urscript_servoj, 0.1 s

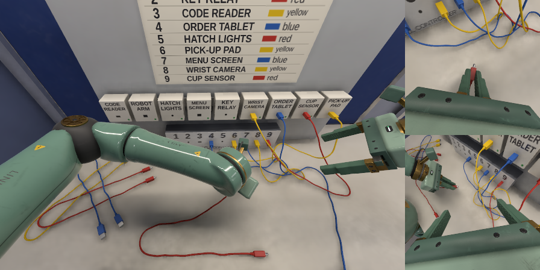R joints -42 79 64 130 132 -79 -5, 392 -323 212, 35 54 -77, 83 -55 0, 108. L joints 91 1 -100 108 75 -85 95, 405 -130 63, 36 -34 -87, -69 -72 0, 11. Torso joints 279. Base. Head -3 44. Camera 172 -4 498, 72 -4 -70, -5 -100 0
servoj([-0.7406, 1.3757, 1.1190, 2.2702, 2.3069, -1.3821, -0.0812]) # right
rq_move(5) # right
servoj([1.5918, 0.0256, -1.7453, 1.8803, 1.3103, -1.4795, 1.6591]) # left
rq_move(229) # left
set_torso([0.279])
set_base([0.000, 0.000, 0.0000])
set_head([-0.0531, 0.7694])

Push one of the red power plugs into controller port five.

servoj([1.6028, 0.0086, -1.7426, 1.8170, 1.3330, -1.5297, 1.7778]) # left
rq_move(255) # left
